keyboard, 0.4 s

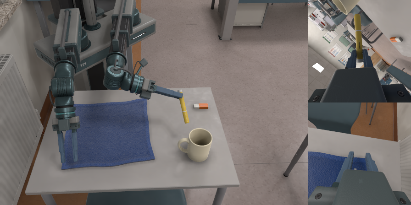R -283 755 528, 8 75 -66, -99 0 -12, 29. L 87 646 722, 95 29 -6, -19 75 63, 15. Camera 1565, 0 69 73, 100 0 0

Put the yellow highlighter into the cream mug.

L> a1 r44 s71 i22 q6 l10 x14
